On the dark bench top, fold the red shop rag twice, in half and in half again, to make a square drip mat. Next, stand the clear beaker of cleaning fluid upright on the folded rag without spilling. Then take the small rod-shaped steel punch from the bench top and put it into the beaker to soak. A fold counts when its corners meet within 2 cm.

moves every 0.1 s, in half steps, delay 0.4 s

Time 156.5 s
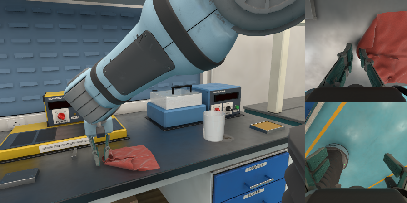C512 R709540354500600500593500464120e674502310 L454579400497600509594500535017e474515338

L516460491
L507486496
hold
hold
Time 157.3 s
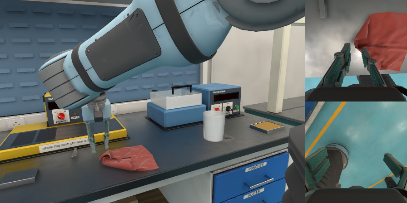C512 R709540354500600500593500464120e674502310 L455567398497600509594500535027e467508333

L512502507501512504497
L525504516502526508495
L531506521502532508500
L530506519502532506500
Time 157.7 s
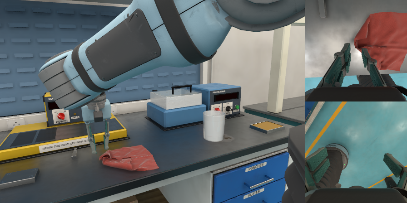C512 R709540354500600500593500464120e674502310 L455567398497600509594500535027e467508334

L530506519504532505500
L528506519504532505495
L530506519504532507500
L528504519504532507500
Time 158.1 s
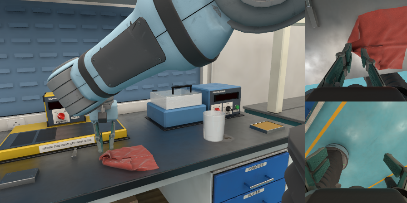C512 R709540354500600500593500464120e674502310 L460568401494599511599504517022e470511335

L528504519502532506500
L528510517502530506500
L518526512503518503500
L507540504502506501497
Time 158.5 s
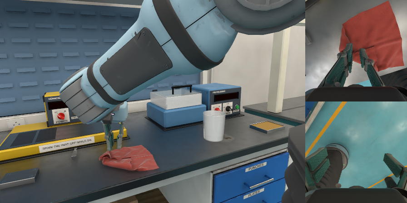C512 R709540354500600500593500464120e674502310 L467569405492599515599509493017e473515337

L500540500
L498530499500500500500
L499520498
L500512500
